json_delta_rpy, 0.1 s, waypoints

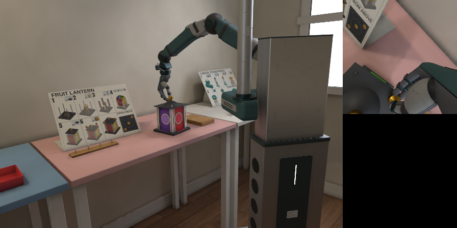R 463 403 175, -49 -35 -80, 65 46 -60, 13, tips 15 34 124, 21 60 125, 4 64 125. Base. Camera -990 573 437, 96 -12 -24, -14 -99 -4

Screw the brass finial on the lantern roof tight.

{"arm": {"position": {"x": 1.5, "y": -5.5, "z": -0.1}, "rotation": {"roll": 0.0, "pitch": -0.1, "yaw": -38.6}, "grip": 0.00, "thumb": {"thumb_x": 0.7, "thumb_y": 4.6, "thumb_z": -1.3}, "index": {"index_x": -0.4, "index_y": -3.8, "index_z": -1.2}, "middle": {"middle_x": 0.2, "middle_y": -4.0, "middle_z": -1.4}}, "base": {"forward": 0.2, "left": 0.0, "turn_left": 0.0}}
